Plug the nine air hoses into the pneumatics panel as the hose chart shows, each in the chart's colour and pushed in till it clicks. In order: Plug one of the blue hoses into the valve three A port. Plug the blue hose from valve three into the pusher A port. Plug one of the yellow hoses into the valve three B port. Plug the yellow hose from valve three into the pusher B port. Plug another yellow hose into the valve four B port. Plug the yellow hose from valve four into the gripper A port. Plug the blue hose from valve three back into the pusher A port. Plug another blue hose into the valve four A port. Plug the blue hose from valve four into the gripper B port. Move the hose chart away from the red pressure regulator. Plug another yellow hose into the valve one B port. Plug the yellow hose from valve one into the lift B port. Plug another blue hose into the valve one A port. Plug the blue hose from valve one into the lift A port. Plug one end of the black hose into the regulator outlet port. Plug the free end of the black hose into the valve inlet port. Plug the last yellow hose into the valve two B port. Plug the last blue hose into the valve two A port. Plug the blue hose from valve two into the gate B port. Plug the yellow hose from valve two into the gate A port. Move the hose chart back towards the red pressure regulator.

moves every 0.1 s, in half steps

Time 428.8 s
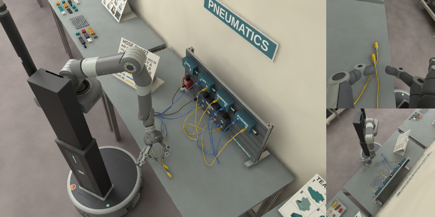C549 R488864460525570433411490456023t500476658i530625657m500522660r470625657e460717509

R572494407497502503500e497512470
R568494414497502503500e500518475
R558494425497502503500
R541496447
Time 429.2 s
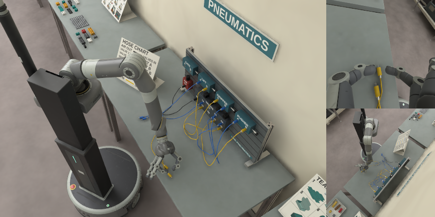C549 R502863441522569431410486458023t500476658i530625657m500522660r470625657e460721503

R522498470
R511498487
R503500495
R501500498
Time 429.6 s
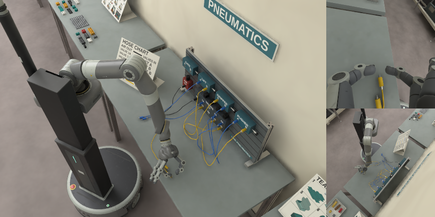C549 R506862437522569431410486458023t500476658i530625657m500522660r470625657e460722502

hold
hold
hold
hold
R491500514500496502500
